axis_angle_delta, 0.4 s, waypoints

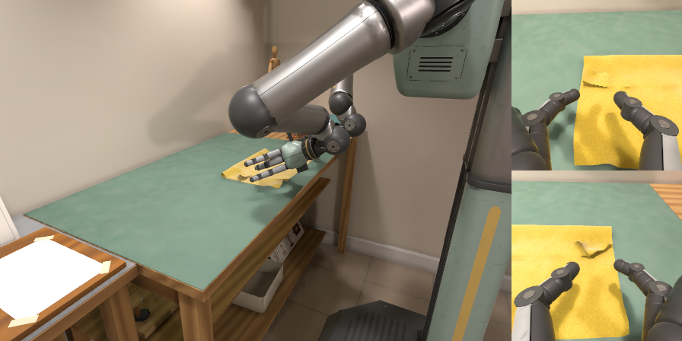R 458 -131 876, 90 -4 -43, 0 -100 10, 43, tips 0 -31 145, 23 102 129, 0 29 146, -23 102 129. L 460 89 875, 90 4 -43, 0 -99 -10, 42, tips 0 31 145, 23 -103 129, 0 -29 146, -23 -101 131. Base. Camera 42 884 1207, 46 -81 -36, -87 -49 -1

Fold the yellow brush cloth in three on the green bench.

right position: -3.6 -0.3 3.9; rotation: 0.14 0.99 -0.07 18.9; gripper: 4.2; thumb: 0.0 0.0 0.0; index: 0.0 0.0 0.0; middle: 0.0 0.1 0.0; ring: 0.0 0.0 0.0
left position: -3.6 -0.2 3.8; rotation: -0.15 0.99 0.07 19.1; gripper: 4.2; thumb: 0.0 0.0 0.0; index: 0.0 0.1 0.0; middle: 0.0 0.0 0.0; ring: 0.0 -0.3 -0.3
base: 0.0 0.0 0.0
